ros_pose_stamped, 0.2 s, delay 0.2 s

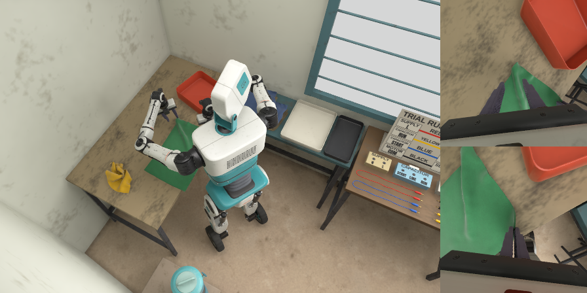R 379 -47 849, 0 8 -100, -21 -97 -8, 5. L 556 105 911, 5 -20 -98, -24 -95 18, 50. Base. Camera -698 445 2596, 46 -24 -85, -53 -85 -4
right_pose: {position: {x: 0.3789, y: -0.0466, z: 0.8493}, orientation: {x: -0.993, y: 0.106, z: 0.005, w: 0.042}}
right_gripper: {position: 0.0045}
left_pose: {position: {x: 0.5559, y: 0.1052, z: 0.9111}, orientation: {x: 0.987, y: -0.119, z: 0.039, w: 0.097}}
left_gripper: {position: 0.0503}
base: {forward: 0.0000, left: 0.0000, turn_left: 0.000}

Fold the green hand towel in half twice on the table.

right_pose: {position: {x: 0.3788, y: -0.0463, z: 0.8497}, orientation: {x: -0.993, y: 0.107, z: 0.005, w: 0.042}}
right_gripper: {position: 0.0037}
left_pose: {position: {x: 0.5530, y: 0.0989, z: 0.9286}, orientation: {x: 0.996, y: -0.003, z: 0.033, w: 0.082}}
